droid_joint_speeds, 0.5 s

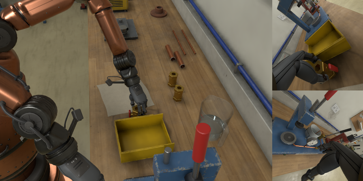R joints -34 51 -21 84 -38 23 50, 613 3 277, 0 0 -100, 100 0 0, 81, tips 13 -10 103, 18 89 104, 3 90 105, -11 90 102. L joints 63 49 23 101 51 7 -125, 441 414 60, 0 0 -100, -95 31 0, 38, tips 13 -12 105, 20 -63 106, 5 -63 106, -9 -34 56. Torso joints 265. Camera 844 -148 827, -43 59 -69, 80 59 1

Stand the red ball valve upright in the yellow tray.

[0.00, 0.00, 0.00, 0.00, 0.00, 0.00, 0.00, 0.00, 0.000, 0.000, 0.000, 0.000, 0.000, 0.000, 0.000, 0.000, 0.000, 0.000, 0.000, 0.000, 0.00, 0.00, 0.00, 0.00, 0.00, 0.00, 0.00, 0.74, 0.006, -0.060, -0.017, -0.003, 0.024, -0.007, -0.002, 0.030, -0.007, 0.000, 0.000, -0.007, 0.000]
